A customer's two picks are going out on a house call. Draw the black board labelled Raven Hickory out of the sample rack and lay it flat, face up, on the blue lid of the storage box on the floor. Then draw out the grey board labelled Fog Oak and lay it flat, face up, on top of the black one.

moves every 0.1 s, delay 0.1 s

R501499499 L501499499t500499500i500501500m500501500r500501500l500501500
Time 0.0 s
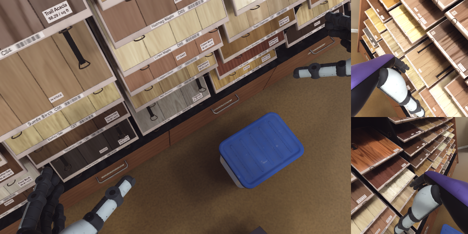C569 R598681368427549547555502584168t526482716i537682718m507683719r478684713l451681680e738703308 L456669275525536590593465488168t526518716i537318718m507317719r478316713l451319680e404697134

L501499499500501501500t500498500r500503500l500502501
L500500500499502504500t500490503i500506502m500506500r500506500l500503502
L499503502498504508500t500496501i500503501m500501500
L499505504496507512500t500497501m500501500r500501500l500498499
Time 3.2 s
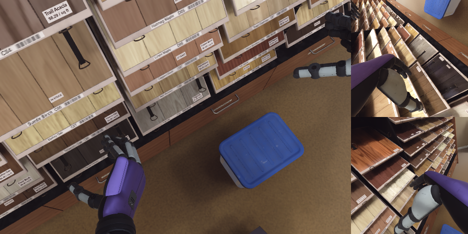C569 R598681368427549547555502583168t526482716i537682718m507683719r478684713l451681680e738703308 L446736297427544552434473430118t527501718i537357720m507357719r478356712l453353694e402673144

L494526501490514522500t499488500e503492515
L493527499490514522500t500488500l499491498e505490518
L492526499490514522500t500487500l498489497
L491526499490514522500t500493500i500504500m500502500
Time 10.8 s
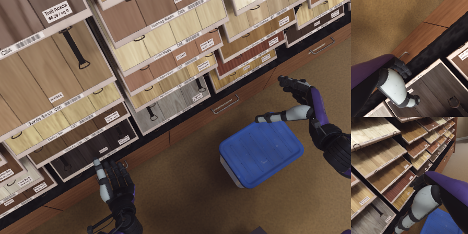C569 R596777372430560540555508583168t526482716i537682718m507683719r478684713l451681680e715813309 L419846326454494589503400495097t527480718i537357719m507356719r478356713l452352691e402780164

L492490518504499502500
L493486514506499503500t500496500i500504500m500504500r500504500l500503500
L494487511510498505500i500502500m500501500r500505500l500505500e509513510
L495488510513498508500t500488500i500506500m500503500r500506500l500506500
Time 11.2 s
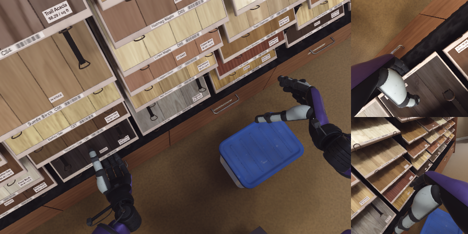C569 R596777372430559540555508583168t526482716i537682718m507683719r478684713l451681680e715813309 L415840333451483586509401485092t527477718i537359719m507359719r478359713l452352691e405783169

L496491509515498509500t500496500i500505500m500505500r500505500l500501500
L497492508516498508500t500494500i500508500m500509500r500508500
L495495509516499508500t500490500i500512500m500512500r500512500
L494497512515499508500i500512500m500512500r500512500
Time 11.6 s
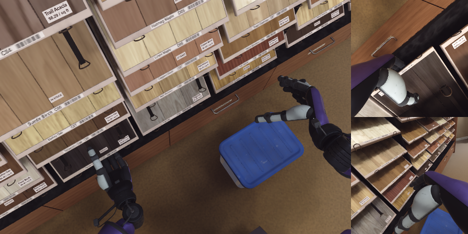C569 R596777371430559540555508583168t526482716i537682718m507683719r478684713l451681680e715813309 L413836337453456576524410463073t527467718i537369719m507368719r478369713l452351690e412795171

L493498513513499507500t500491500i500506500m500512500r500512500
L493499513510500506500t499491500i500495500m500511500r500505500
L494500510506501504500t499492500m500505500r500505500
L496500506502501503500t500497500m500505500r500505500
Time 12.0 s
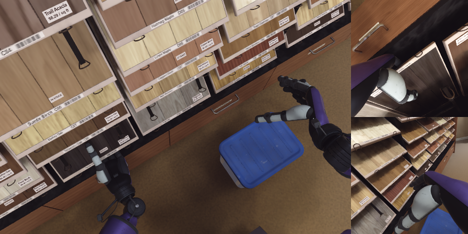C569 R596777372430560540555508583168t526482716i537682718m507683719r478684713l451681680e715813309 L410834343457437565534422447053t526455718i537370719m507382719r479380713l452353691e420804178

L499499501499501501500t500497500i500499500m500505500
L500499499t500497500m500505500r500505500
Lt500496500m500505500r500504500
Lt500496500m500505500r500504500
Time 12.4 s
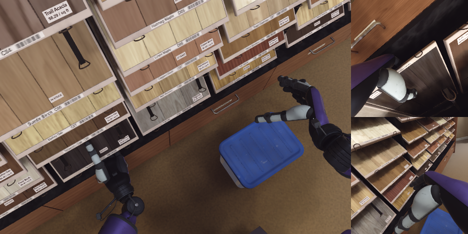C569 R596777372430559540555508583168t526482716i537682718m507683719r478684713l451681680e715813309 L409834343459437566534422447047t526451718i537369719m507388719r479387713l452353691e420804178

L501499500500500500500t500496500m500505500r500504500
Lt500497500m500505500r500504500
Lt500497500m500505500r500504500
Lt500497500m500505500r500504500
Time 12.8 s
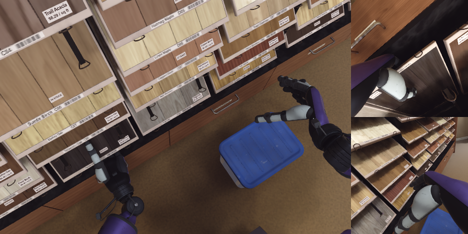C569 R596777372430559540555508583168t526482716i537682718m507683719r478684713l451681680e715813309 L409834343458437566534422447039t527447718i537369719m507395719r479392713l452353691e420804178

Lt500497500m500505500r500504500
Lt500497500m500500499r500504500
Lt500497500r500505500
Lt499497500r500499500
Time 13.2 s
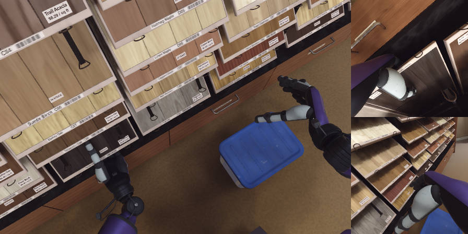C569 R596777372430559540555508583168t526482716i537682718m507683719r478684713l451681680e715813309 L409835343458437566534422447035t527443718i537369719m507395719r478396713l452353691e420804178

Lt499497500
Lt500497500
Lt500497500
Lt500497500r500501500
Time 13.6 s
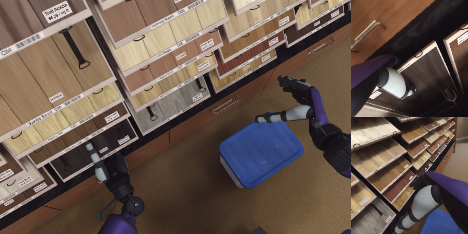C569 R596777372430559540555508583168t526482716i537682718m507683719r478684713l451681680e715813309 L409834343458437566534422447031t526439718i537369719m507395719r478394713l452353691e420804178

Lt500497500
Lt500497500
Lt500497500
Lt500497500
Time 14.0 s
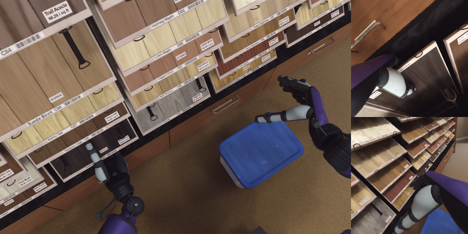C569 R596777372430559540555508583168t526482716i537682718m507683719r478684713l451681680e715813309 L409834343458437566534422447028t527436718i537369719m507395719r478395713l452353691e420804178

Lt500495498i500504500m500502500r500492500l500502500
Lt501484494i500509499m500505498
Lt503474490i500514498m500508497l500503501
L501499499t503475490i500511497l500503501
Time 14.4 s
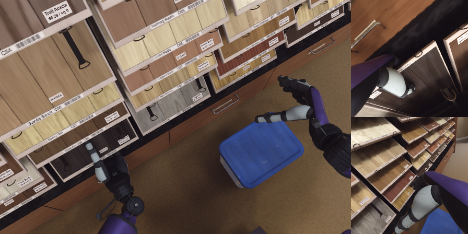C569 R596777371430559540555508583168t526482716i537682718m507683719r478684713l451681680e715813309 L409834343459437565534423447019t527432716i537379718m507395719r478387713l452355691e420803178

L502498497t503476491i500508498m501510496r500505499
L503497495m501511496l500500499
L506493490501500500500t502480493m501514495r500504499l500499500e500500500
L509490485m500517493r500502499l500501500
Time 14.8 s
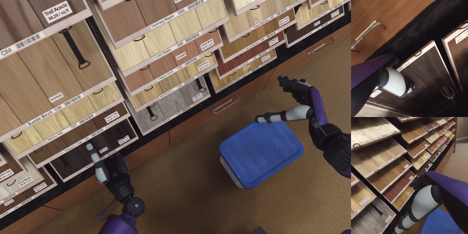C569 R596777372430559540555509583168t526482716i537682718m507683719r478684713l451681680e715813309 L410833341458437566535422448011t528423714i537385717m507388722r478386714l452356691e419803177

L513491479m501522491r501507498
L517497473502501500500t501485494m501519493r501507498l500501500
L521509469
L524516466e504515486
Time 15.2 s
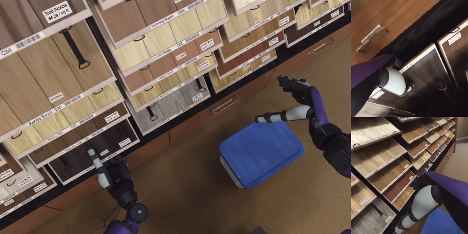C569 R596777372430559540555509583168t526482716i537682718m507683719r478684713l451681680e715813309 L415832333458438566535422449010t528420713i537382717m507385724r478385714l452357691e417804171

L525520465t501486494e505515487
L523518467502501499500r500506498
L518504472
L518499471504501500500
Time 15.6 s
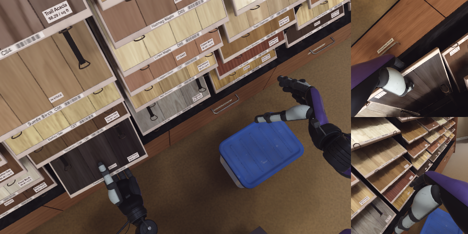C569 R596777372430559540555509583168t526482716i537682718m507683719r478684713l451681680e715813309 L426843317458440568534420450010t527421713i537384717m507386723r478385714l452357691e417809163

L520503468503501499500e504511487
L521506464e505512487
L522503465e506513488
L522500466e507514489
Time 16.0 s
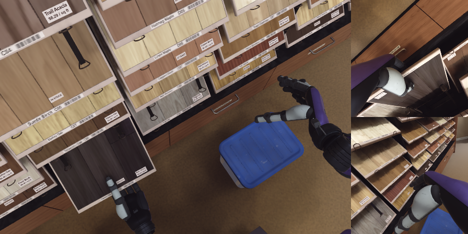C569 R596777372430559540555508583168t526482716i537682718m507683719r478684713l451681680e715813309 L435848302457442570533419452011t527422714i537384717m507386723r478386714l452357691e416812154

L521498466506500501500e507514489
L519496464507500502500t502483493r501505498e507513488
L517497462509501502500e507513486
L515500460511501503500t502481492r500503499e508513485
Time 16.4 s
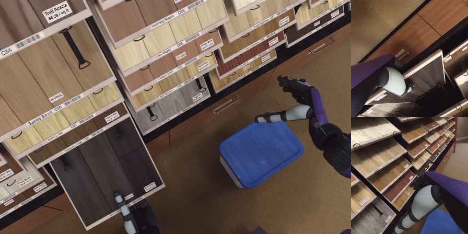C569 R596777372430559540555509583168t526482716i537682718m507683719r478684713l451681680e715813309 L444850285459440568533420450012t527424714i537385717m507386722r478387713l452357691e417815145

L512503458511502503500e507512484
L511502457511503503500t503478491i500500501m501518494r500501500e505510482
L511502457509504502500e502506480
L513502459506505500500e501502480
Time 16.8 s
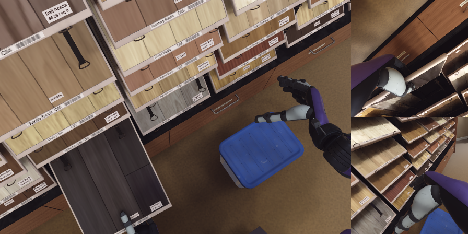C569 R596777372430559540555509583168t526482716i537682718m507683719r478684713l451681680e715813309 L450854266464434566533425443016t527427716i537385717m507385721r478386713l452357691e416817134

L518500462504507499500i500502499m500519495r500501500e498498480
L523497467504510499500e496495482
L529495473504514499500e494492485
L534492480504517500500e493489489
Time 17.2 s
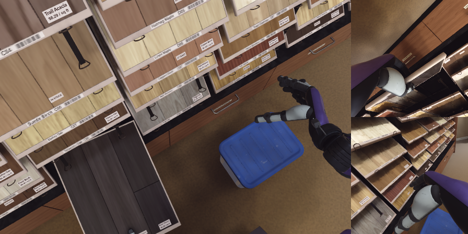C569 R596777372430559540555509583168t526482716i537682718m507683719r478684713l451681680e715813309 L461857250472440575522420444016t525426715i537385717m507383723r478385713l452357691e412812122

L537489488505518500500e493489495
L538488495506519500500e493489501
L539489502506520500500e494490507
L540491507506521501500t505481492m500525492r500506498e494491512
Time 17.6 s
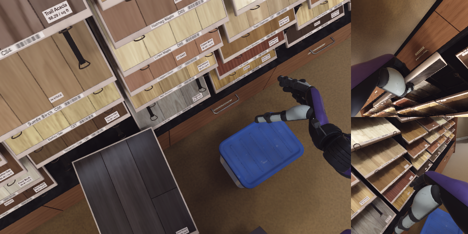C569 R596777372430559540555508583168t526482716i537682718m507683719r478684713l451681680e715813309 L479856247490444582505417444017t525424714i537382717m507380724r478384713l452357691e408805119

L541494511507521501500e495493518
L539497515506521501500e496494523
L536502518503520502500t499483493i499512498m501514495r500502500e496494527
L534507520501519502500e497494530
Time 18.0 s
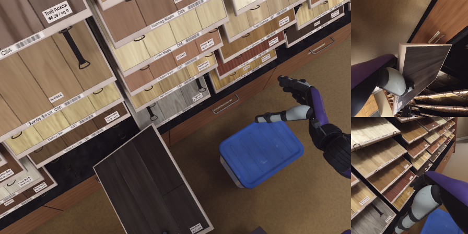C569 R596777372430559540555508583168t526482716i537682718m507683719r478684713l451681680e715813309 L498857252513442580488419443012t529422713i537380718m506388722r478390712l452357691e406802126

L530508523500517502500e499495533
L528506524500516503500i500506499m501519493r500501500e499494533
L522502521500514503500e497491528
L515499514499512503500
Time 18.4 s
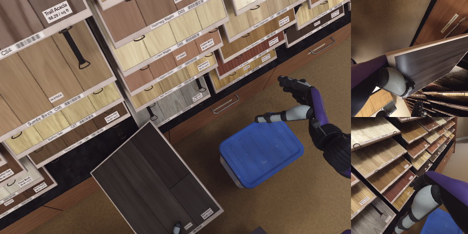C569 R596777372430559540555508583168t526482716i537682718m507683719r478684713l451681680e715813309 L509863261524442578480418446012t531423714i536384717m506386723r478389712l452357691e408804137

L509496507499511503500
hold
hold
hold
